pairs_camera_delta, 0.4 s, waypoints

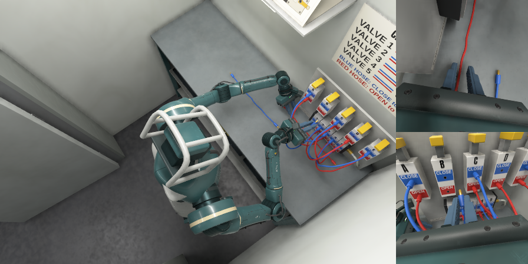R 490 -31 1157, 91 -31 28, 42 75 -52, 11. L 497 -111 1415, 42 71 56, -82 57 -10, 21. Base. Camera 1393, -12 -34 -93

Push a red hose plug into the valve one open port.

R: position x=+66 y=+46 z=-11 rotation rx=-5.8 ry=+7.9 rz=+21.4 grip=-10 | L: position x=+0 y=+0 z=+0 | base forward=+0 left=+0 turn_left=+0.0
